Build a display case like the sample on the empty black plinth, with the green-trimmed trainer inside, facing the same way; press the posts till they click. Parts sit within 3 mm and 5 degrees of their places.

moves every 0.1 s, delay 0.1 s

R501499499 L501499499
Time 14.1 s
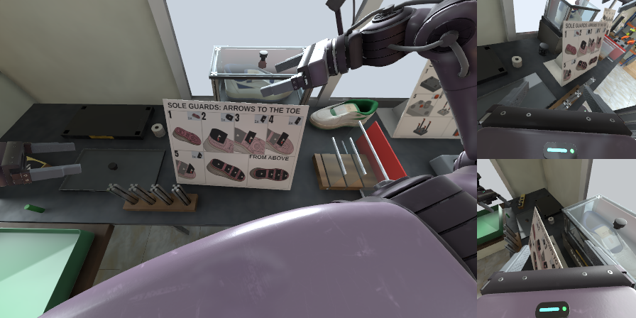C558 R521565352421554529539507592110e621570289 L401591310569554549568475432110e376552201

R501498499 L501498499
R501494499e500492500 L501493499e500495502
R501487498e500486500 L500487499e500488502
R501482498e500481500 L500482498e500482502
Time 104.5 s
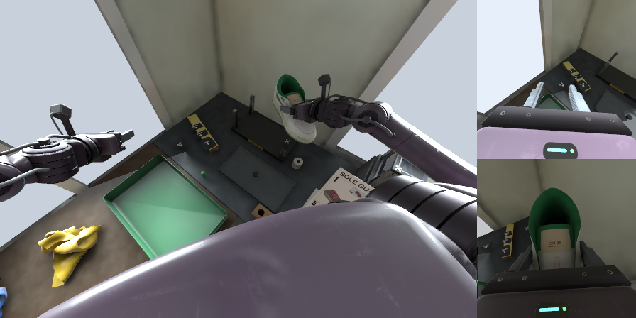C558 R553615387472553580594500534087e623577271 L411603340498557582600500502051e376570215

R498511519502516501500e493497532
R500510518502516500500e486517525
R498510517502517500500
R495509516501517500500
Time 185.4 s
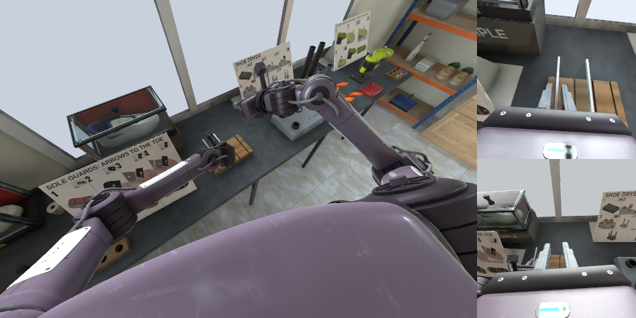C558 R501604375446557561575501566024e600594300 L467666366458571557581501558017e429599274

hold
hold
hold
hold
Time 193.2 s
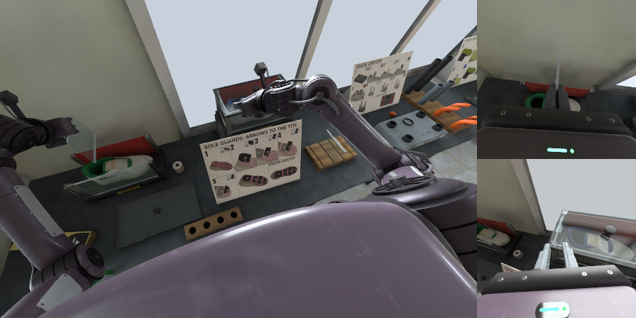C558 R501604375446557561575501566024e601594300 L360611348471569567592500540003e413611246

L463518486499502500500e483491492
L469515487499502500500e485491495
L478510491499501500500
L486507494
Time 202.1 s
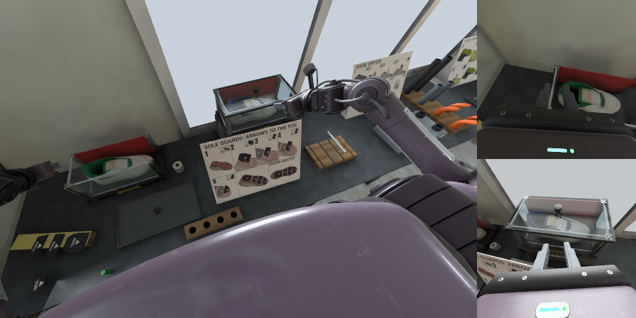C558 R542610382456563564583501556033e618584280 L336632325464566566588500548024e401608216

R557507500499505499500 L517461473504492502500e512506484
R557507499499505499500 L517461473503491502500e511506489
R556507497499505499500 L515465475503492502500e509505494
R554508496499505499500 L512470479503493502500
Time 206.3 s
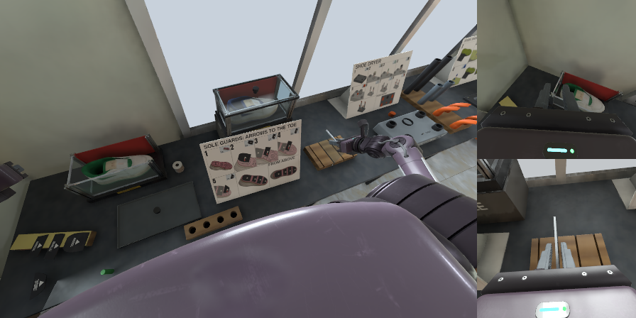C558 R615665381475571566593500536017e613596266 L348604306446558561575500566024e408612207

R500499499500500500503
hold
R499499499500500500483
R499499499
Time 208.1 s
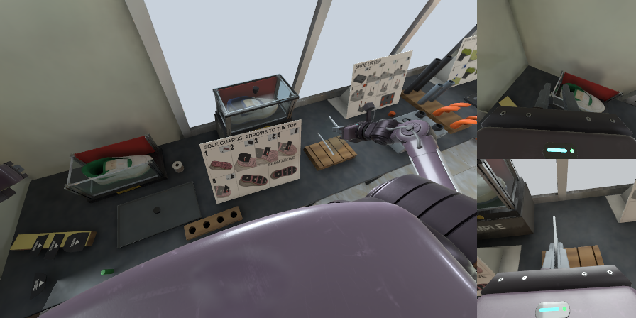C558 R608644385476568569595500533003e614594263 L348604306446558561575500566024e408612207

R471454513505504501500
R470454511505503501500
R471454509504503501500e499500513
R471453508504504502500
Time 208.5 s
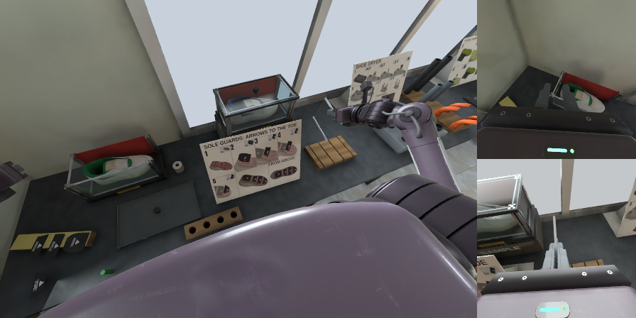C558 R595624391479563575596500527003e614594265 L348604305446558561575500566024e408612207

R471453508505504502500
R472453507505504501500
R472453505505504501500
R471454503505504501500
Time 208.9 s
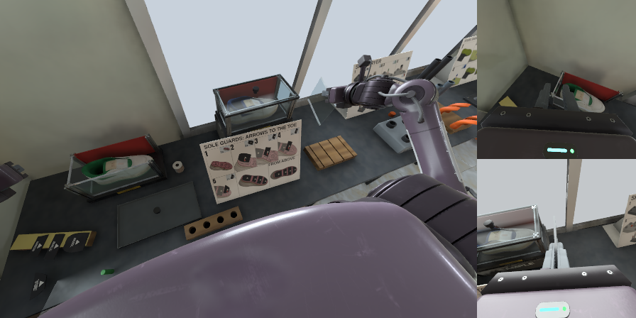C558 R583604395483557580598500521003e615592272 L348604305446558561575500566024e408612207

R469461501506504501500
R469469499506505501500
R475479497505504501500
R482487497504503500500
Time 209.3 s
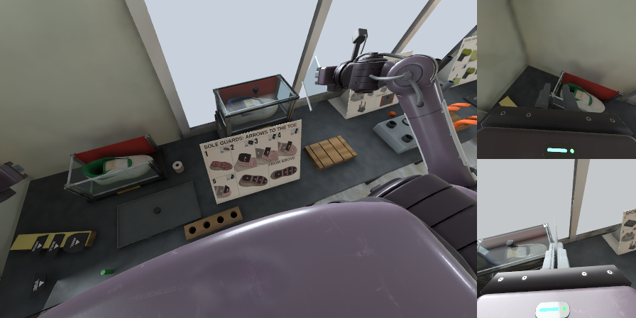C558 R569587396488550586599500513003e616586281 L348604305446558561575500566024e408612207

R489493498
R495496498501500500500
R498498498501500501500
hold
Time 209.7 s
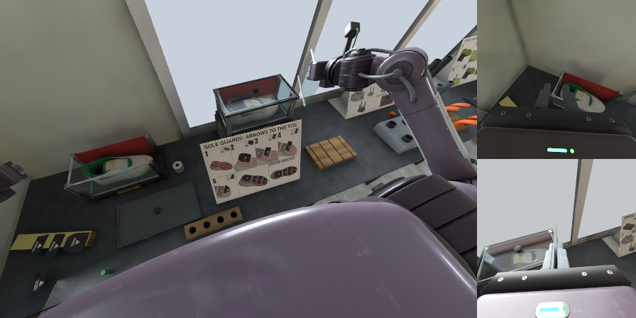C558 R564584396491547588599500511003e617584284 L348604305446558561575500566024e408612207

hold
B500500501
B499502508
B498504521
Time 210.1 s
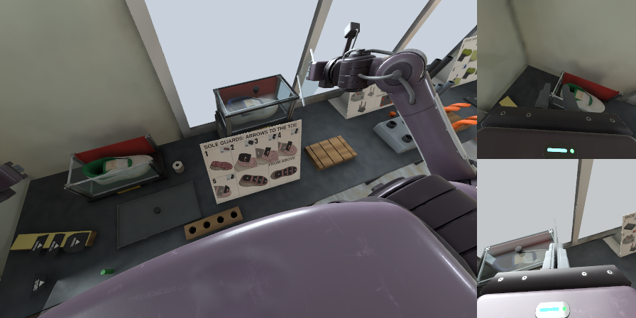C558 R564584396491547588599500510003e617584283 L348604305446558561575500566024e408612207

B496507535
R498498497 B494510548
B493513558
B492515566
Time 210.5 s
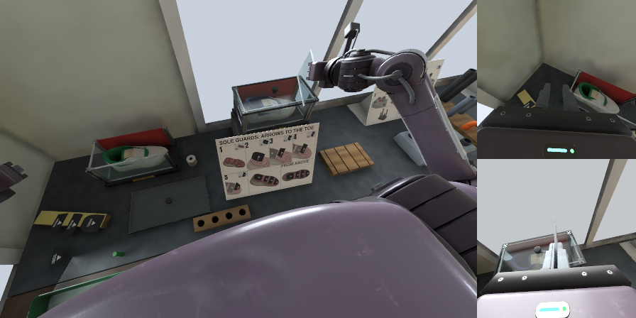C558 R563584395490547588599501511003e618584281 L348604305446558561575500566024e408612209

B492516571
B491515572
B491514570
B492514566
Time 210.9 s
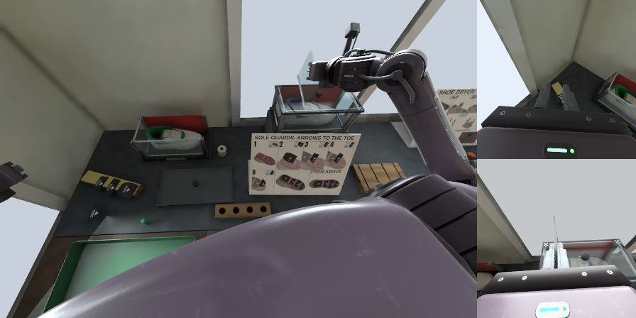C558 R564584395491547588599500510003e620584281 L348604305446558561575500566024e409612210

B493512558
B495510547
B496508535
R502500500500500500500 B498505521
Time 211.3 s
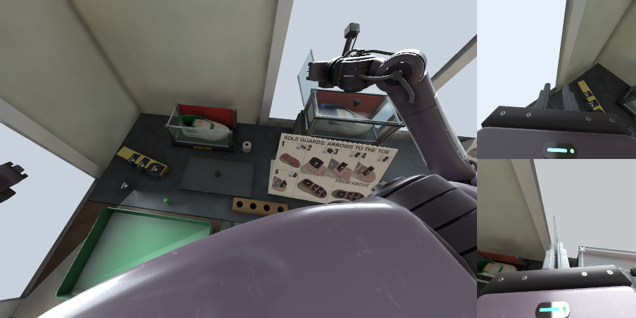C558 R564583396491547588599500510003e619584283 L348604306446558562575500566024e409613209

hold
hold
hold
hold
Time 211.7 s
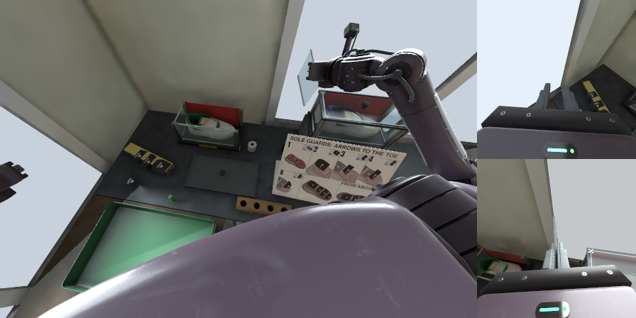C558 R564584396491547588599500510003e617584283 L348604305446558562575500566024e408612207

hold
hold
R490506502499501500500
R481515506497503500500
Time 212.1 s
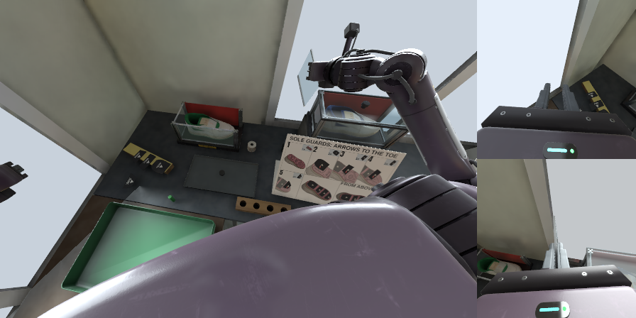C558 R563584396491547588599500510003e617584284 L348604305446558561575500566024e408612207

R476520509495504500500e497480529
R475522511495505500500e484501532
R471524511495505500500e469523533
R463528509494505500500
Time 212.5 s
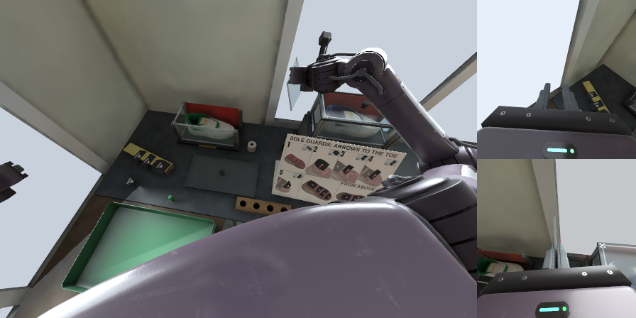C558 R553594401497553585600501503003e614580294 L348604305446558561575500566024e408612207

R459528508493506500500
R457528507493506500500
R457528506494505500500
R458528504494505501500
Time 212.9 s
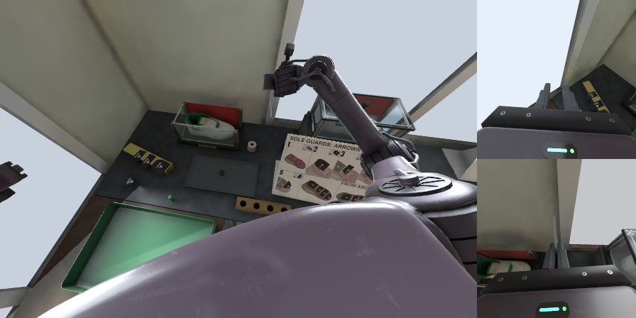C558 R535607405504562578600500494003e595592307 L348604305446558561575500566024e408612207

R460526502494505501500
R464523501495505501500
R471518500496504501500
R480513499497502501500
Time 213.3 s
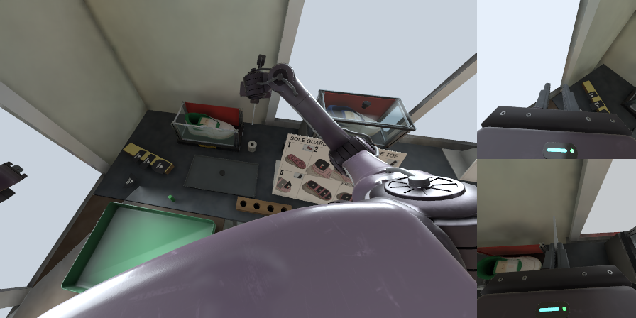C558 R518618406510569572599500486003e579597314 L348604305446558561575500566024e409612206

R489508499498501500500
R495503499499501500500
R498501499
hold
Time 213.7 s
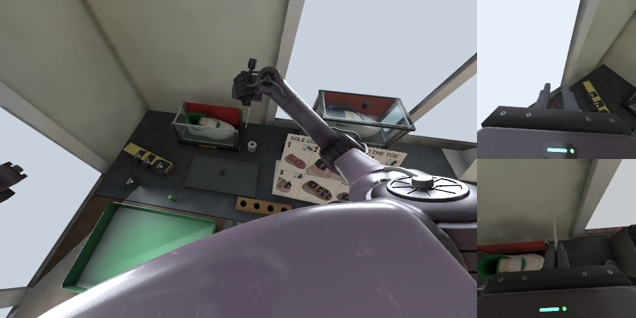C558 R513621406511571570599500484003e573597316 L348604305446558561575500566024e409612206

hold
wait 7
R503499498
hold
R502499499
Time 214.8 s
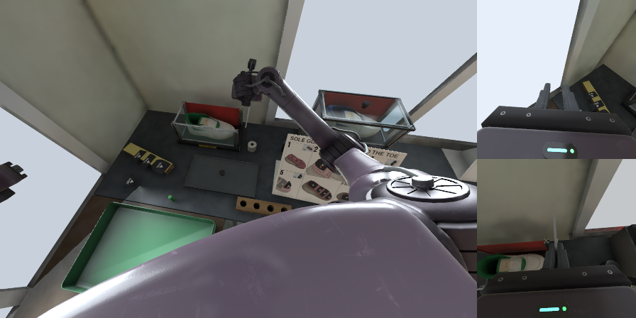C558 R513622406511571570599500484003e573597316 L348604305446558561575500566024e409612207

hold
hold
R492500499502500500500
R482501500504500500500
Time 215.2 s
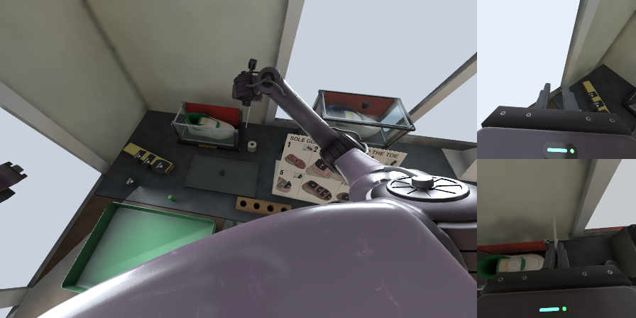C558 R513622406511570570599500484003e573597316 L348604305446558561575500566024e409612207

R478501500505500500500
R479501499504500500500
R485503499503500499500
R491505499502500500500
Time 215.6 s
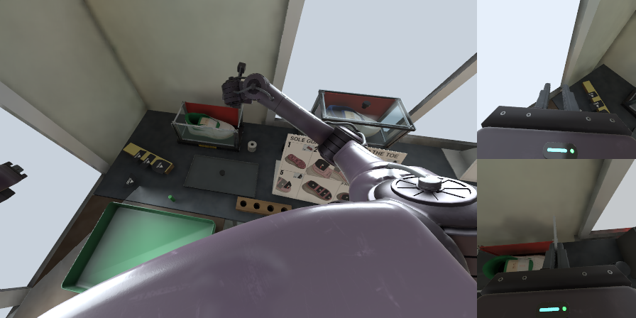C558 R503623407512566574599500484003e571593320 L348604305446558561575500566024e409612207

R497504499
R501503499
R502501499
hold
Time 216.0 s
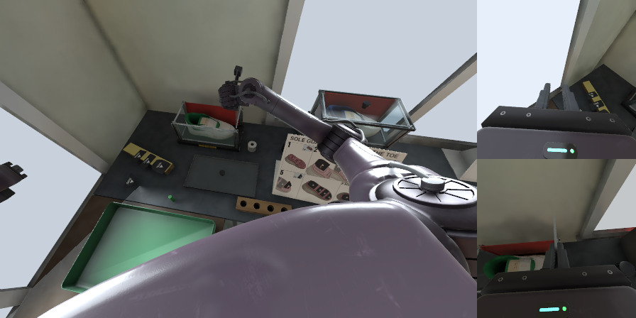C558 R501625407512565575599500484003e571592321 L348604305446558561575500566024e409612207

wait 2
R502501499
R502503499
R502504499
R502504499
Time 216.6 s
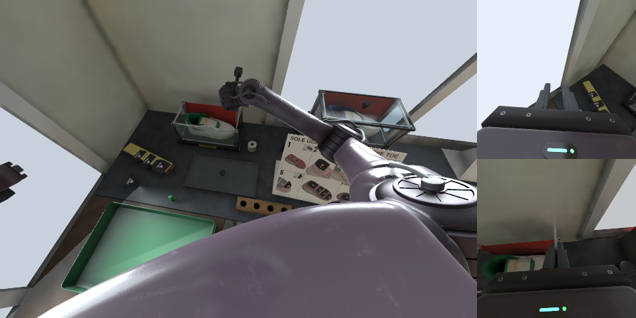C558 R502626407512565575599500484003e571592321 L348604305446558561575500566024e409612207

R502503499
R501502499501500500500
R501502498
R501503497
